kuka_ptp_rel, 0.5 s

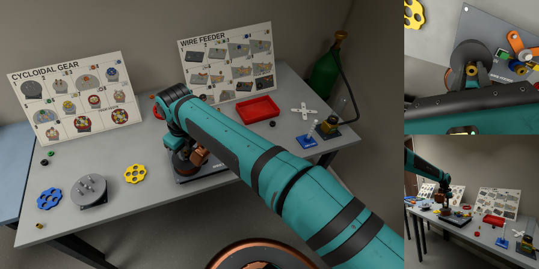R joints -24 -14 116 0 78 166, 470 178 112, 0 0 -100, 60 -80 0, 24. Camera 16 186 734, 64 -10 -76, -22 -97 -6

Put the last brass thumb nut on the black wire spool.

PTP_REL {A1 0.00, A2 0.02, A3 -0.01, A4 0.00, A5 0.05, A6 0.48}
GRIP(39.2)
